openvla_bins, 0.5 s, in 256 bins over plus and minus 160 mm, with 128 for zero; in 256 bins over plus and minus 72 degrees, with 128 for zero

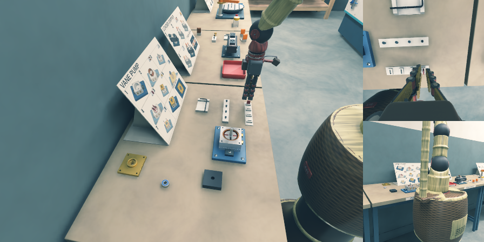R 300 -120 936, 4 74 67, 19 -66 72, 13. Camera 613, -4 -74 -67

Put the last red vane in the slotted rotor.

129 139 139 128 128 128 25
